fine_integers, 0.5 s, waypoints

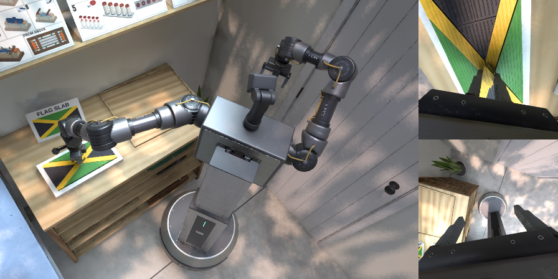R 456 -25 434, 0 0 -100, 0 -100 0, 110. L -183 704 69, 0 0 -100, 82 57 0, 25. Base. Camera -751 62 1574, 54 5 -84, 35 -92 17
45582,-2547,43418,31413,1,-2,11000,-18280,70367,6880,14483,27874,-58,2512,0,0,0

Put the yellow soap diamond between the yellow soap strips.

45596,-2543,43414,31415,1,-2,11000,-18266,70411,5855,14494,27874,-45,2065,-3,-20,3
